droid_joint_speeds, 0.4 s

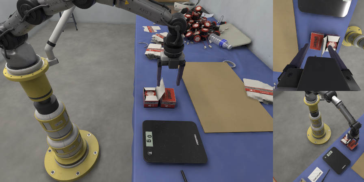R joints -37 57 6 46 1 67 80, 499 385 873, 4 5 -100, -68 -73 -6, 70. Camera 745 -66 1280, -50 53 -68, 70 71 4

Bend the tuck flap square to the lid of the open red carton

[-0.06, 0.36, -0.22, -0.47, -0.02, 0.37, 0.06, 0.12]
